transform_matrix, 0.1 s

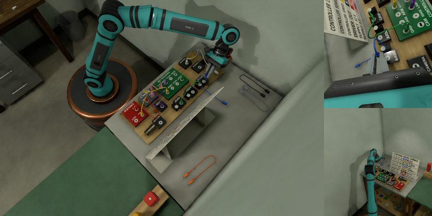R 638 512 107, 17 -56 -81, -99 -7 -16, 11. Camera 1059 23 1019, -39 18 -90, 55 84 -7
matrix: -0.035 -0.985 0.168 0.638 -0.824 -0.067 -0.562 0.512 0.565 -0.158 -0.810 0.107; gripper: 0.011

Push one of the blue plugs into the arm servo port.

matrix: 0.070 -0.990 0.120 0.632 -0.782 -0.129 -0.610 0.493 0.619 -0.051 -0.784 0.097; gripper: 0.000
